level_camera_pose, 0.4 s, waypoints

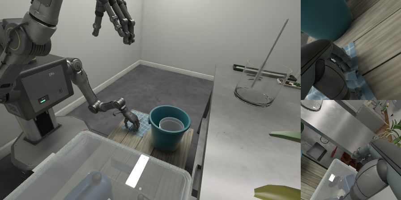R -117 108 537, 0 100 0, 92 0 -38, 114, tips 18 -13 147, 25 124 148, 5 125 149, -15 125 145, -33 123 122. L -91 933 944, 1 100 0, -92 1 38, 54, tips 18 -19 147, 25 -91 149, 5 -91 149, -15 -93 145, -33 -95 130. Camera 950, 4 55 83, 100 -8 0
R471527384500600500592500462114t500500500i500500500m500500500r500500500l500500500 L477733486501600500408501538054t500500500i500500500m500500500r500500500l500500500

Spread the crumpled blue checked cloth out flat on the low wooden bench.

L476734485500600500408500538093t501521500i501476499m501478500r500485500l500485498
